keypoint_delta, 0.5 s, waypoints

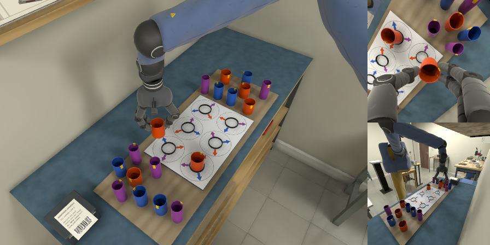R -94 714 612, 0 100 0, -100 0 1, 41, tips 0 -32 176, 15 31 178, -15 32 178. Camera 887, 0 76 65, 100 0 0

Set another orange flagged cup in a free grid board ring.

R586543571489499514518500521t500508498i500495499m500493499
